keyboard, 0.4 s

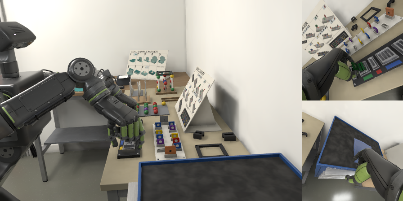R -84 317 654, 0 100 1, 94 0 -33, 36, tips 15 12 124, 15 81 125, 7 44 74, -10 40 66, -21 39 60. L -133 475 1258, 0 100 0, -100 0 -4, 13, tips 16 -27 124, 16 -67 125, 6 -45 63, -10 -43 56, -22 -42 51. Base. Camera 558, -2 29 96, 100 6 0

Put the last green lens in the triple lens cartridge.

L> f18 w1 x13
